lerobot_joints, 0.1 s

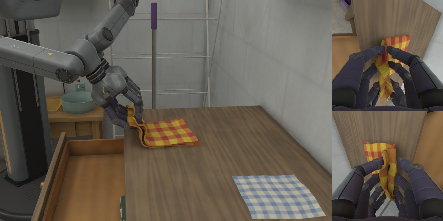R joints 53 42 -67 72 -96 46 -31, 758 -109 861, 38 45 -81, -53 -61 -59, 1, tips 22 -9 177, 22 11 177, -22 8 177, -22 -11 176. L joints 75 5 -98 65 -135 87 114, 684 -27 854, 43 41 -80, 55 59 59, 0, tips 22 4 176, 22 -16 176, -22 -11 176, -22 7 175. Torso joints 705. Camera 1467 -866 1314, -57 73 -38, 79 62 1
{"right_j1.pos": 52.7, "right_j2.pos": 41.9, "right_j3.pos": -67.3, "right_j4.pos": 71.7, "right_j5.pos": -95.8, "right_j6.pos": 45.6, "right_j7.pos": -31.4, "right_grip.pos": 1, "right_thumb_x.pos": 22.1, "right_thumb_y.pos": -9.0, "right_thumb_z.pos": 176.6, "right_index_x.pos": 22.1, "right_index_y.pos": 11.0, "right_index_z.pos": 176.9, "right_middle_x.pos": -22.1, "right_middle_y.pos": 7.8, "right_middle_z.pos": 176.7, "right_ring_x.pos": -22.1, "right_ring_y.pos": -11.5, "right_ring_z.pos": 175.9, "left_j1.pos": 74.8, "left_j2.pos": 4.6, "left_j3.pos": -98.2, "left_j4.pos": 64.9, "left_j5.pos": -134.9, "left_j6.pos": 87.5, "left_j7.pos": 114.5, "left_grip.pos": 0, "left_thumb_x.pos": 21.8, "left_thumb_y.pos": 4.0, "left_thumb_z.pos": 175.9, "left_index_x.pos": 22.1, "left_index_y.pos": -15.5, "left_index_z.pos": 176.5, "left_middle_x.pos": -22.1, "left_middle_y.pos": -11.3, "left_middle_z.pos": 176.1, "left_ring_x.pos": -22.1, "left_ring_y.pos": 7.5, "left_ring_z.pos": 175.4, "t1.pos": 705.0}

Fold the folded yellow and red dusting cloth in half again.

{"right_j1.pos": 46.6, "right_j2.pos": 44.9, "right_j3.pos": -65.1, "right_j4.pos": 73.4, "right_j5.pos": -91.0, "right_j6.pos": 39.5, "right_j7.pos": -38.6, "right_grip.pos": 0, "right_thumb_x.pos": 22.1, "right_thumb_y.pos": 27.2, "right_thumb_z.pos": 153.2, "right_index_x.pos": 22.1, "right_index_y.pos": -39.6, "right_index_z.pos": 140.7, "right_middle_x.pos": -22.1, "right_middle_y.pos": -40.6, "right_middle_z.pos": 140.4, "right_ring_x.pos": -22.1, "right_ring_y.pos": 36.5, "right_ring_z.pos": 142.7, "left_j1.pos": 72.9, "left_j2.pos": -0.2, "left_j3.pos": -100.8, "left_j4.pos": 61.9, "left_j5.pos": -138.1, "left_j6.pos": 89.2, "left_j7.pos": 118.0, "left_grip.pos": 0, "left_thumb_x.pos": 22.0, "left_thumb_y.pos": -30.2, "left_thumb_z.pos": 152.8, "left_index_x.pos": 22.1, "left_index_y.pos": 34.3, "left_index_z.pos": 142.9, "left_middle_x.pos": -22.1, "left_middle_y.pos": 37.4, "left_middle_z.pos": 141.9, "left_ring_x.pos": -22.1, "left_ring_y.pos": -38.2, "left_ring_z.pos": 141.6, "t1.pos": 704.9}
